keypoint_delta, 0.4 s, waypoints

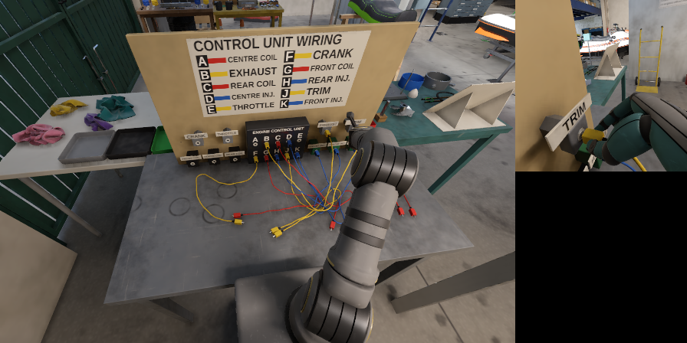R 396 532 677, -13 63 77, 98 0 17, 2, tips 12 30 103, 13 52 105, 6 38 53. Base. Head -8 49. Camera 707, 0 75 66, 100 0 0

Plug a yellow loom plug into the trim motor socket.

R496501511503499502494499500t505521491i504479491m500500500 B500500500
